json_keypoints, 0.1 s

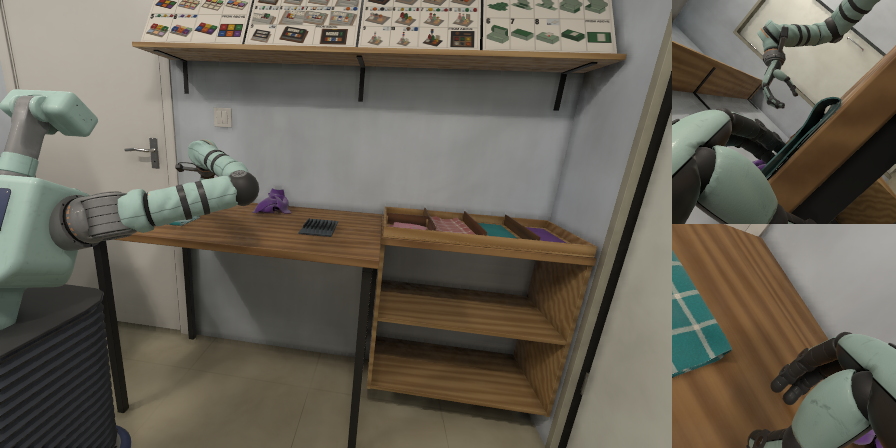R 613 -222 902, 7 2 -100, 94 34 7, 33, tips 12 16 104, 18 62 105, 3 62 105. L 618 157 786, 0 -71 -71, 0 71 -71, 61, tips 13 -3 105, 18 -76 105, 3 -77 105. Base. Camera -497 -849 1158, 95 13 -27, 15 -99 6
{"right": {"points": [605.0, -223.8, 1021.8, 588.0, -230.5, 900.3, 637.9, -212.6, 903.9], "thumb": [12.5, 16.2, 104.2], "index": [18.2, 61.9, 105.5], "middle": [3.1, 62.0, 105.1]}, "left": {"points": [618.1, 242.5, 870.3, 618.0, 186.0, 756.8, 618.1, 128.7, 814.5], "thumb": [12.8, -2.6, 104.8], "index": [17.8, -76.3, 105.0], "middle": [3.3, -76.8, 105.2]}, "base": [0.0, 0.0, 0.000]}

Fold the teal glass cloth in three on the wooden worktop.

{"right": {"points": [605.2, -223.5, 1021.8, 588.1, -230.2, 900.3, 638.1, -212.3, 903.9], "thumb": [12.6, 16.0, 104.2], "index": [18.2, 62.0, 105.5], "middle": [3.1, 62.1, 105.1]}, "left": {"points": [619.2, 249.6, 869.8, 618.9, 192.9, 756.8, 619.0, 136.5, 813.2], "thumb": [12.9, -2.5, 104.8], "index": [17.8, -74.4, 105.1], "middle": [3.3, -74.9, 105.2]}, "base": [0.2, 0.0, 0.000]}
